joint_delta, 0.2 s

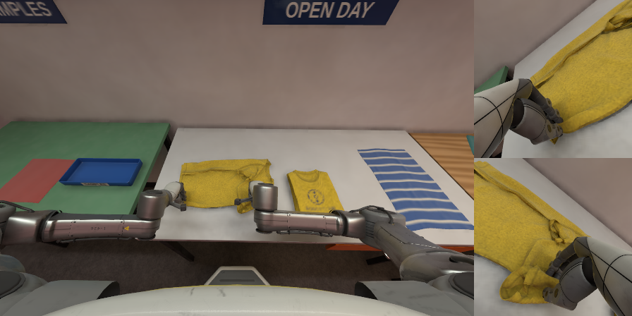R joints 30 34 -76 123 5 -91 87, 448 -69 845, -10 1 -99, 99 0 -10, 16, tips 16 33 134, 25 66 135, 6 65 135, -12 60 132. L joints 31 64 -86 127 -4 -66 99, 453 249 837, 0 0 -100, -100 0 0, 0, tips 17 -40 135, 26 -54 136, 7 -55 136, -11 -52 132. Torso joints 827. Base. Head 0 50. Camera 131 1 1521, 64 0 -77, 0 -100 0

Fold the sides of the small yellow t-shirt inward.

R500500500500500500500493t501504500i500496500m500495500r500494500 L499500500498499501501500t503474491i496513495m499507497r500500500 B500500500
